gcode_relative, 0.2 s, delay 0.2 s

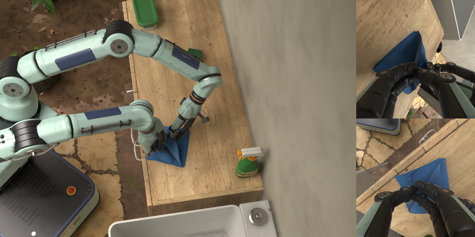R 540 400 874, 12 12 -99, -9 99 11, 0, tips 0 -9 176, 15 7 179, -15 -4 175. L 569 471 884, -10 -63 -77, -6 -77 64, 0, tips 0 3 172, 15 -5 175, -15 -6 177. Camera 1002 -119 2509, -25 36 -90, 81 59 1

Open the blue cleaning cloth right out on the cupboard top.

G4 P0
